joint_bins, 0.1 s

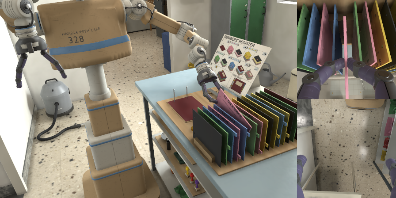R joints 126 8 -125 62 -84 45 45, 470 -216 393, 0 0 -100, 0 100 0, 126, tips 0 -74 146, 0 74 147. L joints 23 57 -28 93 -34 -32 -14, 534 444 160, 74 -1 -67, 1 100 0, 0, tips 0 6 145, 0 -7 146. Torso joints 653. Base. Camera 1334 -102 679, -85 25 -46, 33 94 -10

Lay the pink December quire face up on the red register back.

128 128 128 128 128 128 128 255 128 128 128 128 128 128 133 131 131 132 116 126 137 1 128 128 128 128 128 128 128 128 128 128
